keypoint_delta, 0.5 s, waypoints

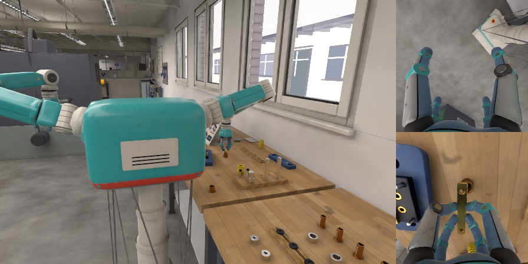R 171 458 1325, 1 100 -1, 77 -1 -64, 19, tips 0 -17 123, 16 0 122, 0 15 123, -18 0 122. L -659 251 1026, 0 100 0, 96 0 28, 126, tips 0 73 123, 73 0 123, 0 -73 123, -73 0 123. Base. Camera 529, 0 26 97, 100 -1 0

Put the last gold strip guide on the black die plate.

R401492497512499491487500506t500517491i478500486m500476485r522500487 L500500500500500500500500500 B500500500
